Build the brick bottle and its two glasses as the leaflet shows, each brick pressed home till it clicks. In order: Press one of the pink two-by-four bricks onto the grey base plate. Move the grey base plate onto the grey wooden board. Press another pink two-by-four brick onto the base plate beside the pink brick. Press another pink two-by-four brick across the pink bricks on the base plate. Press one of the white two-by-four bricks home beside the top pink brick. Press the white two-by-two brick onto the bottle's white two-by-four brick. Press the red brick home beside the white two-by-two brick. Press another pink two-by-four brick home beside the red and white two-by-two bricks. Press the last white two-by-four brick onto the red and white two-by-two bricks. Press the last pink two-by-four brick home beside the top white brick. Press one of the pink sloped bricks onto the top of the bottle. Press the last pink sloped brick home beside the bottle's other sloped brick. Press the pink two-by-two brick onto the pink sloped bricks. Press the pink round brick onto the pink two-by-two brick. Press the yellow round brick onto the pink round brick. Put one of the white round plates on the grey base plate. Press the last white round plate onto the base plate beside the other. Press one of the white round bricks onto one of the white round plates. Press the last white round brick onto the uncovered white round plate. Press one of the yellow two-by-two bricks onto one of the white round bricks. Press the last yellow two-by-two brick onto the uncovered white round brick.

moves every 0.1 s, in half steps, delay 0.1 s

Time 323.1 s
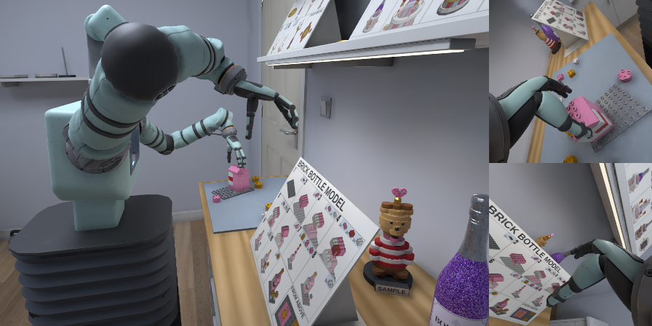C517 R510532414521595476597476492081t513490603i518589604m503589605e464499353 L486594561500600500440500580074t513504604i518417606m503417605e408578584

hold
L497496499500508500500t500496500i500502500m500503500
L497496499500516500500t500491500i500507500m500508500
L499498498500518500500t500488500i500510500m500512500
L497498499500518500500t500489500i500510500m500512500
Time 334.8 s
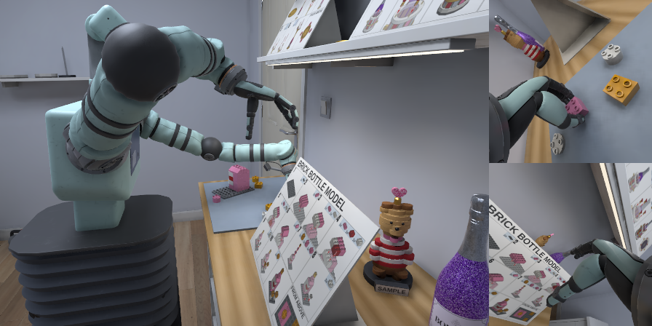C517 R511532414521595476597476492081t513490603i518589604m503589605e464499352 L540617511500600501470499596028t513482604i518441605m504441605e463572538

L496416501500498500500t501487498i500507499
L491408505498494501500t501486497i499508498m500505498
L483410512499492503500t501488497
L473418525501490502500t500490498i500506499m500504499
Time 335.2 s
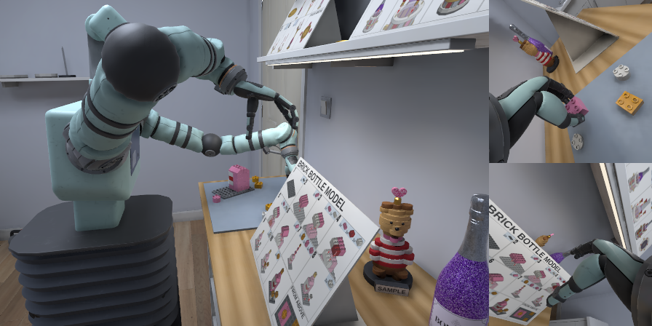C517 R511532414521595476597476492081t513490603i518589604m503589605e464499352 L538599512500600501467499594027t513481604i517441605m503442605e463569544

L460430542500490500500t500491498i500505499
L447448553498490501500t500491498
L439464560498490501500t500492498i500505499
L436476565499490503500m500503499
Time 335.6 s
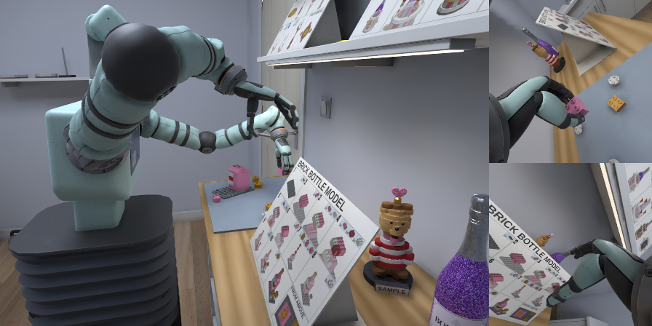C517 R511532414521595476597476492081t513490603i518589604m503589605e464499352 L528587522500600501459499591027t513481604i517441605m503441605e455570558

L435484568499490503500t500492499i500504499
L435492568499490503500t500491499i500505499m500504499
L435500568499490503500t501490498i500506499
L435502568499490503500i500505499
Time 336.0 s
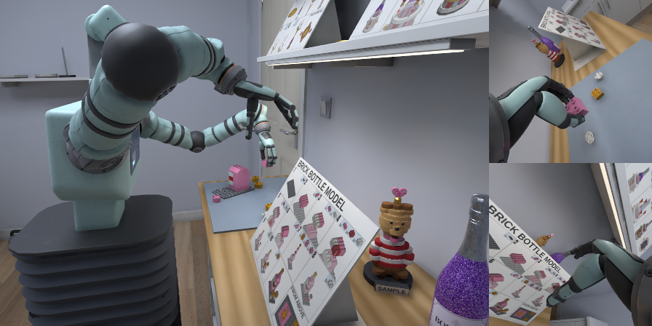C517 R510532414521595476597476492081t513490603i518589604m503589605e464499352 L514586537500600501452499588027t513481605i518441605m503441605e441572571

L433502569501490502500t501492498e433510543
L433502569501490502500t500493499i500504499m500503499
L434502566499490503500
L436506564499492503500
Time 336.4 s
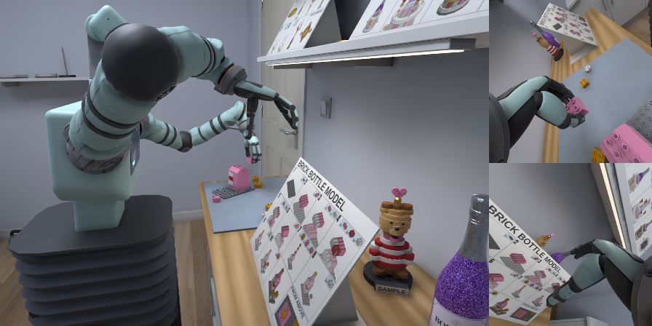C517 R510532414521595476597476493081t513490603i518589604m503589605e464499352 L500586552499600501445499584028t513482605i518441605m503441605e425574581

L436510564501494502500
L448516555e443508514
L469524532
L486524514i499503499
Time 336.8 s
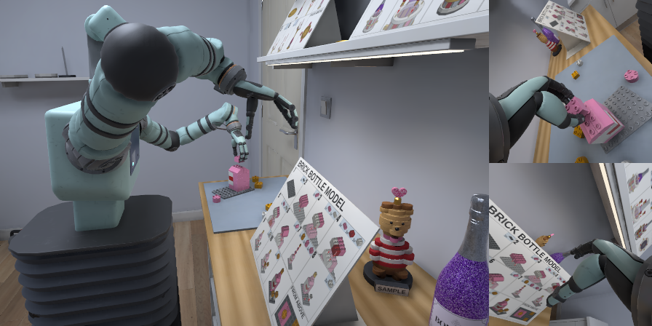C517 R510532414521595476597476492081t513490603i518589604m503589605e464499353 L490590563499600501443499582028t513482605i518441605m503441605e413575584

L495512504t500493499
Lt500494499
Lt500492498
Li500505499m501503499
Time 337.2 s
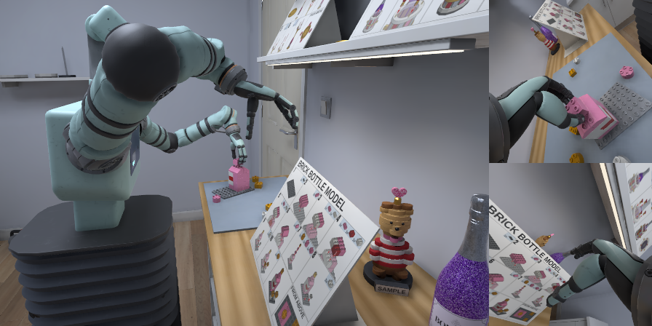C517 R511532414521595476597476493081t513490603i518589604m503589605e464499353 L489592563498600501443498582028t513482605i517441605m503441605e412576584

Lt500491498
Lt500489498i500507499m501504499
L501498497t501487497m500505498
hold
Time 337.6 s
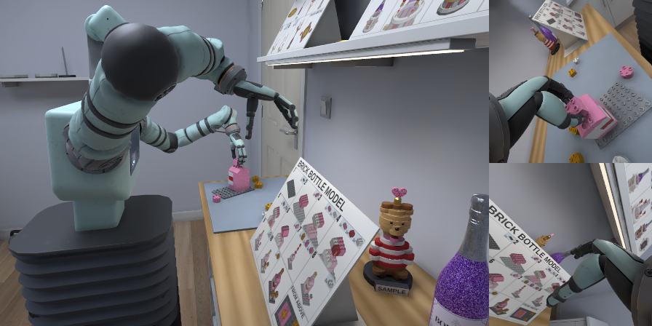C517 R510532414521595476597476492081t513490603i518589604m503589605e464499353 L489592563498600501443498582027t513481604i517441605m504441605e413576584

Lt501488498
Lt500489498
Lt500490498m500504499
Lt500491498i500505499
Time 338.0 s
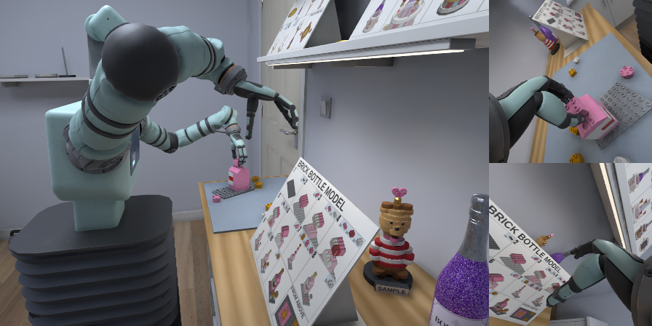C517 R510532414521595476597476493081t513490603i518589604m503589605e464499353 L490592563498600501443498582027t513481604i517441605m504442605e413576584

Lt500492498m500503499
Li500504499
hold
Lt501491498i500505499m500504499
Lt501489498i500506499
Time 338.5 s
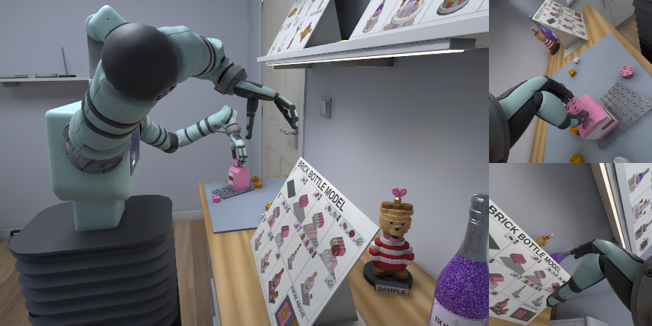C517 R510532414521595476597476492081t513490603i518589604m503589605e464499353 L490592563498600501443498582027t513481604i517441605m503441605e413576584

L497500499497500499500t501488498i500507499m500505499
L498504501495498498500
L499506503t501489498
L498504501497500499500t501491498i500505499m500504499
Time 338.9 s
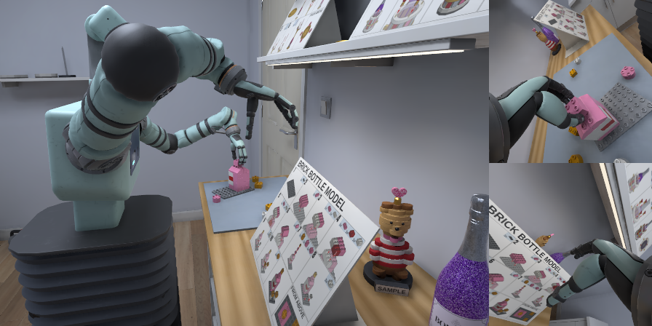C517 R510532414521595476597476492081t513490603i518589604m503589605e464499353 L490594563499600498442501582027t513481604i517441605m503441605e412578583

L497502499t500493499i500504499m500503499
L497502499t500495499i500503499m500502499
L497502499t500496499i500502499
hold
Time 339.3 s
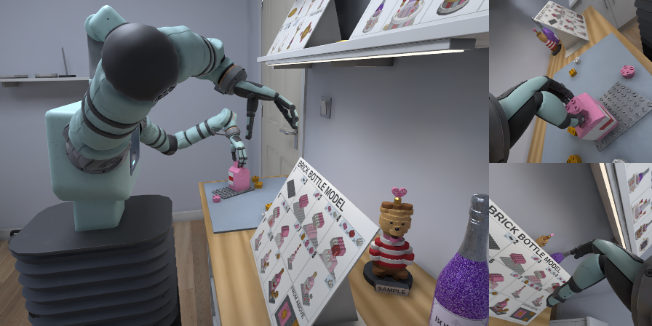C517 R510532414521595476597476492081t513490603i518589604m503589605e464499353 L490595563500600498443502582028t513482604i518441605m503441605e412578583

L497500499t500493499i500504500
Lt501489498i500507499m500504499
Lt501484496i500510497m501506498
Lt501485497i500509498
Lt501487497i499507498m500505499
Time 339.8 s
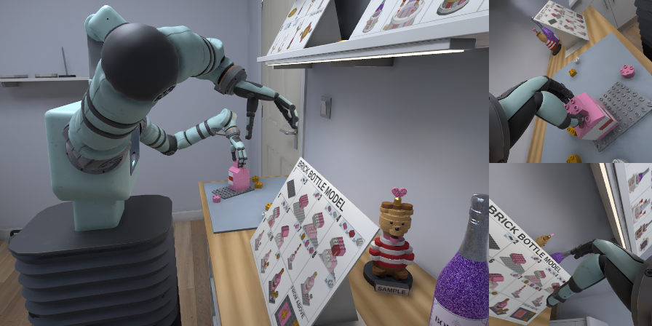C517 R510532414521595476597476492081t513490603i518589604m503589605e464499353 L490595563500600498443502582027t513481604i518442605m504442605e412578583

hold
Lt501488498m500504499
Lt501489498i500506499
hold
Lt501490498
L500498500501500502500i500505499
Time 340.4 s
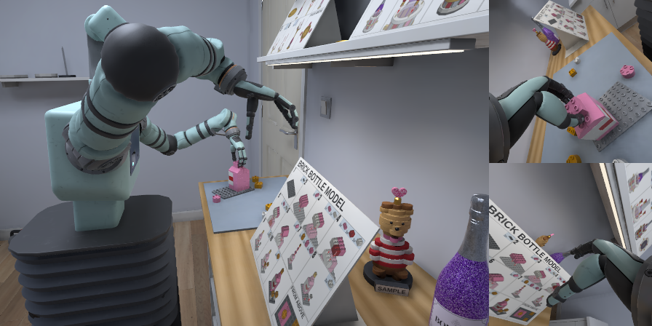C517 R510532414521595476597476492081t513490603i518589604m503589605e464499353 L489595563500600498443502582027t513481604i517441605m504442605e412578583

L500496500499498504500t501491498
L500496500m500503499
L500498500
hold
